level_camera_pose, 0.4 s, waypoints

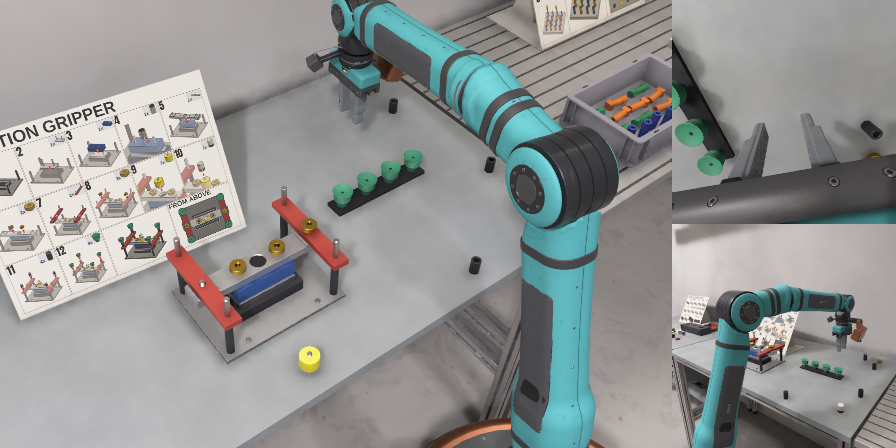R 72 940 1240, 0 100 0, -56 0 83, 38. Base. Camera 1031, 3 72 70, 100 -4 0
R518735560500600500444500583038 B500500500

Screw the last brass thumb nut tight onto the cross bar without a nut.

R528744603499600500412499547044
